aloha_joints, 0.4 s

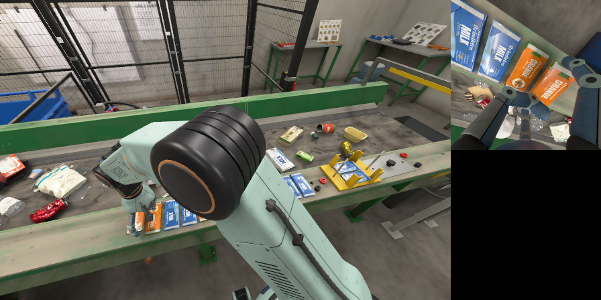R joints -48 34 90 -7 52 -39, 359 404 58, -1 0 -100, 0 100 0, 102, tips 0 26 97, 63 35 146, -68 37 146. Torso joints 286. Base. Camera 51 192 639, 69 -16 -71, -22 -97 0
[-0.829, 0.599, 1.570, -0.114, 0.899, -0.673, 0.71, 0.000, 0.026, 0.097, 0.063, 0.035, 0.146, -0.068, 0.037, 0.146, 0.286, 0.000, 0.000, 0.000]

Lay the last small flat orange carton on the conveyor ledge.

[-0.837, 0.690, 1.547, -0.117, 0.822, -0.658, 0.61, 0.000, 0.026, 0.096, 0.057, 0.035, 0.147, -0.061, 0.036, 0.148, 0.286, 0.000, 0.000, 0.000]
